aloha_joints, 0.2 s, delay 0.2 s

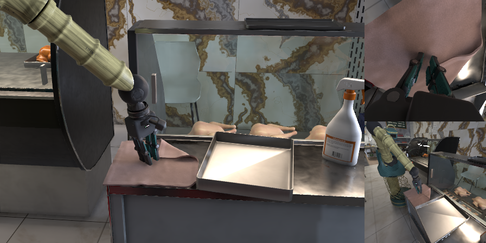R joints 159 36 -23 103 -25 -34 -112, 641 -648 904, 20 1 -98, 98 5 20, 18. Torso joints 531. Camera -3 -1589 1493, 59 71 -39, 77 -64 0
[2.769, 0.634, -0.406, 1.800, -0.444, -0.596, -1.950, 0.16, 0.531]

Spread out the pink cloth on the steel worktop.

[2.690, 0.611, -0.363, 1.738, -0.428, -0.682, -1.933, 0.35, 0.531]
